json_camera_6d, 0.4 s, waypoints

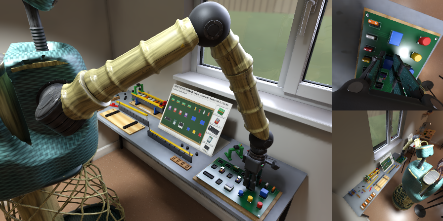R 363 308 960, 2 88 47, -72 34 -61, 21. Base. Camera 1515, -1 -88 -47
{"arm": {"position": [0.363, 0.308, 0.960], "rotation": [0.696, 0.328, -0.639, -0.718, 0.338, -0.609], "gripper": 0.021}, "base": [0.000, 0.000, 0.000]}

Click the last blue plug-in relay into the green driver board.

{"arm": {"position": [0.364, 0.320, 0.966], "rotation": [0.696, 0.331, -0.637, -0.718, 0.338, -0.608], "gripper": 0.000}, "base": [0.000, 0.000, 0.000]}
